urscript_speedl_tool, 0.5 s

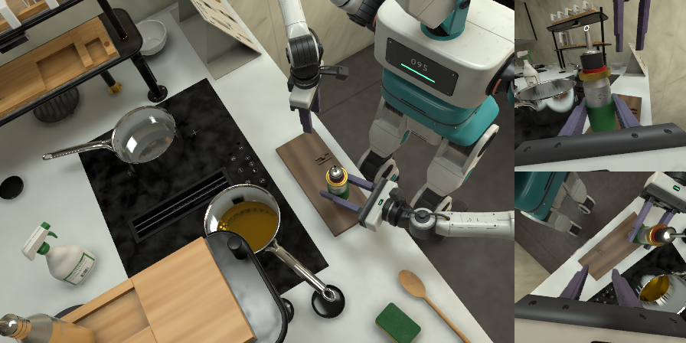R -39 1053 703, 0 100 -1, -35 -1 -94, 56. L -3 1163 560, -81 17 56, 55 -6 83, 55. Base. Camera 1281, -15 87 46, 98 17 0

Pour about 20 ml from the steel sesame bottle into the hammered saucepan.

speedl(in_tool([-0.088, -0.158, -0.049, 0.00, 0.00, 0.00]), a=5) # right
rq_move(144) # right
speedl(in_tool([0.142, -0.014, 0.098, 0.03, 0.00, -0.66]), a=5) # left
rq_move(166) # left
set_base([0.000, 0.000, 0.000])
